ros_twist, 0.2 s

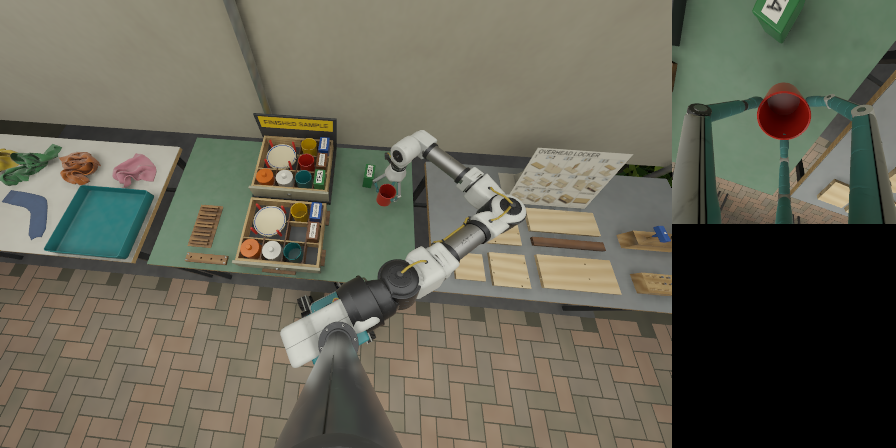R 404 -476 149, 0 0 -100, -54 -84 0, 72, tips 0 -42 199, 37 22 199, -37 22 199. Base. Camera 37 -29 1082, 33 -16 -93, -44 -90 0

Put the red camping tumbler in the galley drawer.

twist: {linear: {x: 0.005, y: 0.110, z: 0.183}, angular: {x: 0.00, y: 0.00, z: 0.00}}
gripper: {position: 0.057}
thumb: {thumb_x: 0.000, thumb_y: 0.000, thumb_z: 0.000}
index: {index_x: 0.000, index_y: 0.000, index_z: 0.000}
middle: {middle_x: 0.000, middle_y: 0.000, middle_z: 0.000}
cmd_vel: {linear: {x: 0.000, y: 0.000}, angular: {z: 0.00}}
